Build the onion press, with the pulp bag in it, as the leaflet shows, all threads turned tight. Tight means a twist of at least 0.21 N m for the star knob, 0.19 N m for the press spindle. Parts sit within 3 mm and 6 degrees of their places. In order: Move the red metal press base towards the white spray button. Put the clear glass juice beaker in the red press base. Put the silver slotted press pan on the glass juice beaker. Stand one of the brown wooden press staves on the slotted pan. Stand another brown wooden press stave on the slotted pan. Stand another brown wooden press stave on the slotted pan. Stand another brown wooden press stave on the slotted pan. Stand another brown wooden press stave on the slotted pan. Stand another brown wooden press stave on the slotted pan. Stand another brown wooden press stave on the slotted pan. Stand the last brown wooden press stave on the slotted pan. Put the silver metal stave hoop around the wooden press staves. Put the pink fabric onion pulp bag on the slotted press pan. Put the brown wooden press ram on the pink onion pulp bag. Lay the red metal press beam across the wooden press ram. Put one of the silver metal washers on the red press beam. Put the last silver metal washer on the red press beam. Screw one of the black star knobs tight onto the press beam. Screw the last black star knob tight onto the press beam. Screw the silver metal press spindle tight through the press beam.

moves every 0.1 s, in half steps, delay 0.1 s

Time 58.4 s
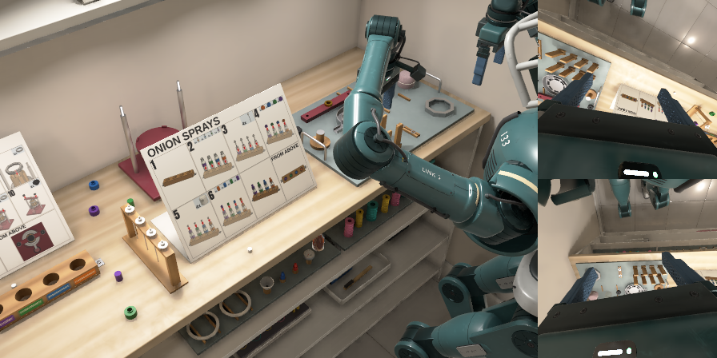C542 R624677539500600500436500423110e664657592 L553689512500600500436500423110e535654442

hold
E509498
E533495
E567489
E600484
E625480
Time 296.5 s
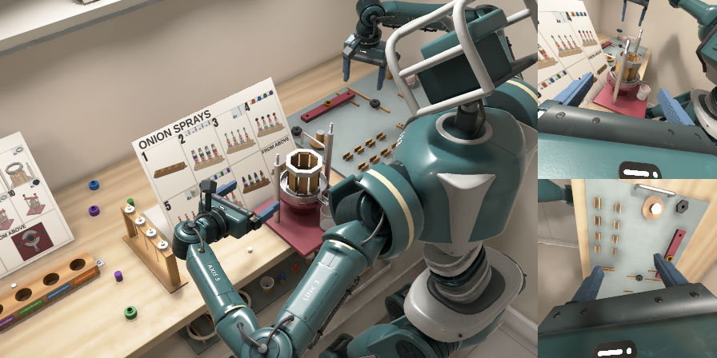C542 R560708582501600507410498544085e634666577 L485712476558520579581500441108e493702369

R550520574506484499500
R550520574504486498497
R550520574504486498500
R550520574504486498496
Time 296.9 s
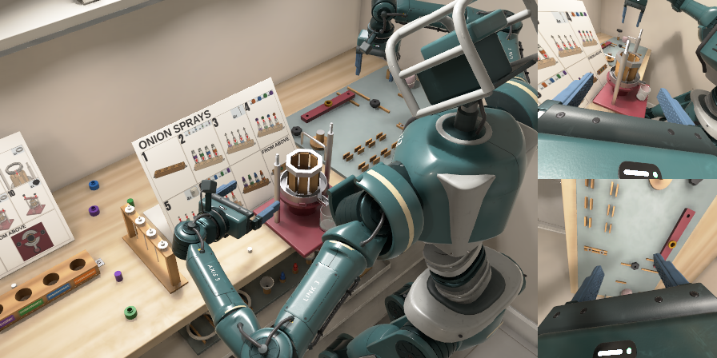C542 R571713598501600509406498534082e643670576 L485712476558520579581500441108e493702369

R550522574504484498500
R550522574503484500500
R551524577503486500500e522506495
R549526576504488498500
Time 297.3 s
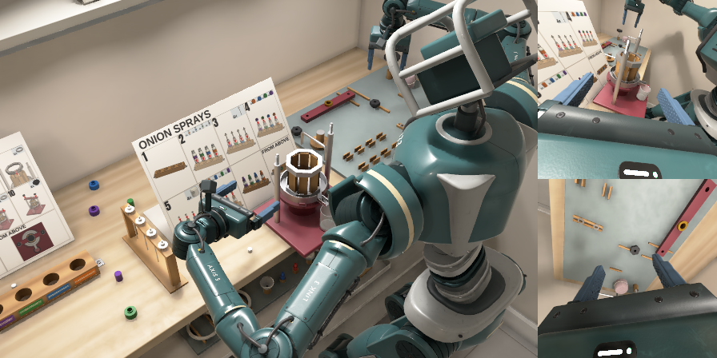C542 R581717614500599511403498523080e649673575 L485712476558520579581500441108e493702369

R547528575504486498500
R549532573504486498503
R550530574504488498500
R550530574504488498495
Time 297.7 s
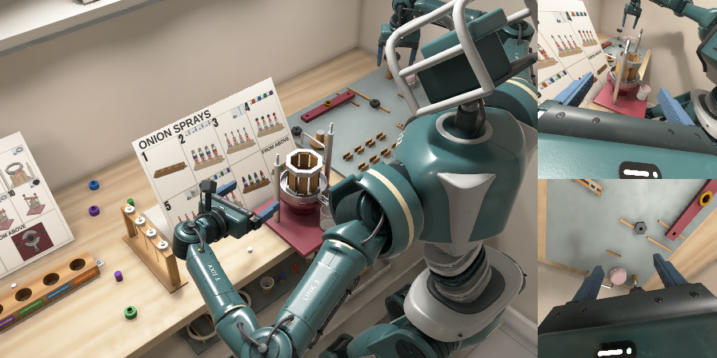C542 R592724630500599514401499513083e650675575 L485712476558520579581500441108e493702369

R547528572504486498500
R547530572504486498500
R544534569504488498500
R539538563504488498500
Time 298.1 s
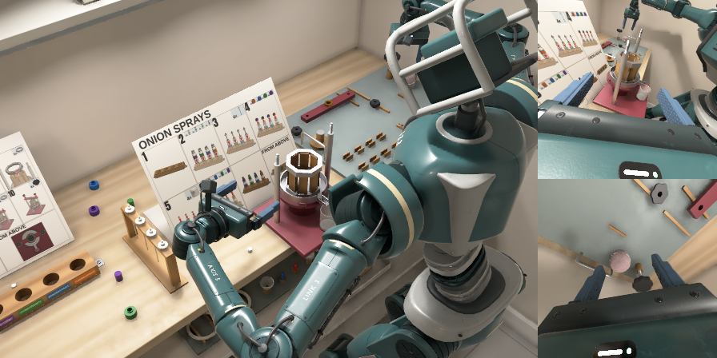C542 R602730645500599516400499504079e647678576 L485712476558520579581500441108e493702369

R531542551504490498500
R522544539
R514546527501498498503
R507542516
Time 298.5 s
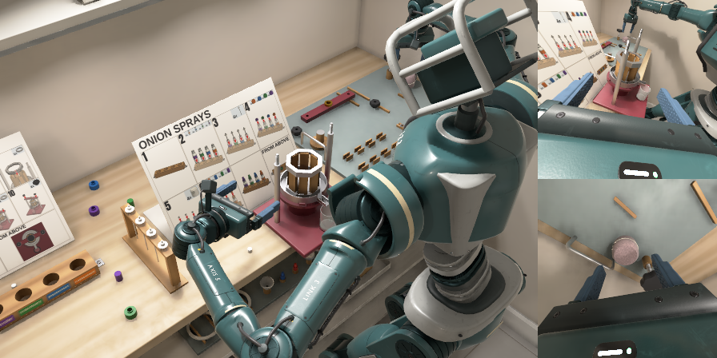C542 R608740654500599517400501499081e641682577 L485712476558520579581500441108e493702369

R502528507500500500495
hold
hold
hold
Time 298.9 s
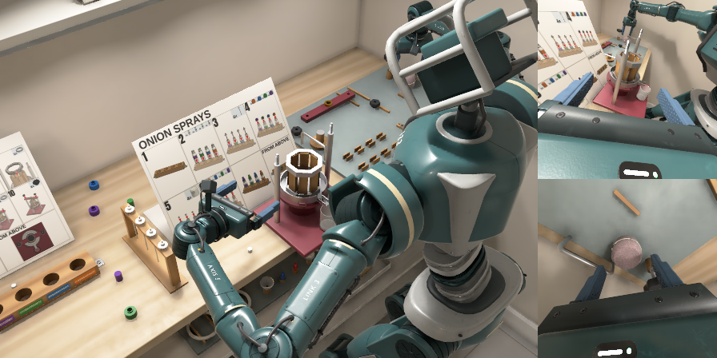C542 R608743655500599517400500499076e639683578 L485712476558520579581500441108e493702369

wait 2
R500504500
R498512499500500500497
R498520499500500500507
R498522499500500500505
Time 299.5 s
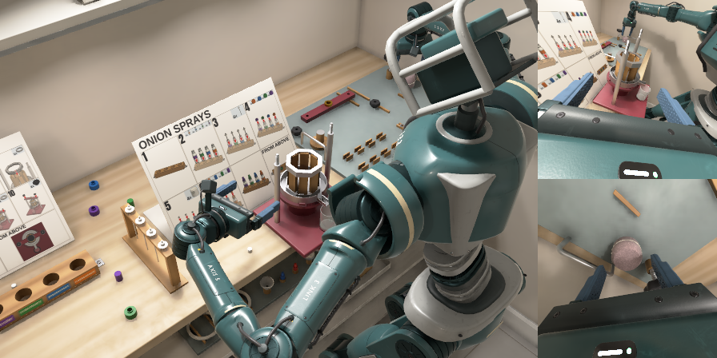C542 R608746654500599517400501499073e639684578 L485712476558520579581500441108e493702369

R500524500
R498524499
R498520499
R497514500
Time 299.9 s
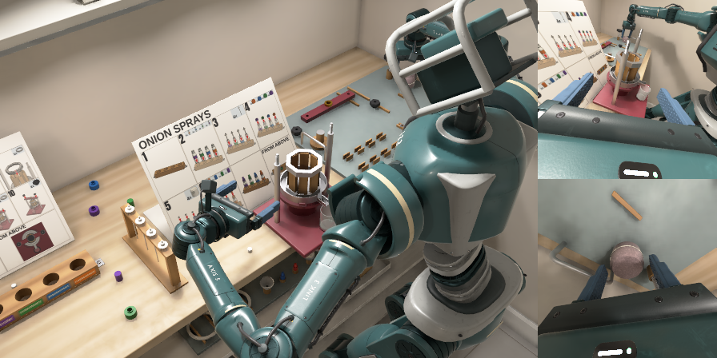C542 R608750654500599517400501499071e639686578 L485712476558520579581500441108e493702369

R500508500
R500504500500500500503
hold
hold
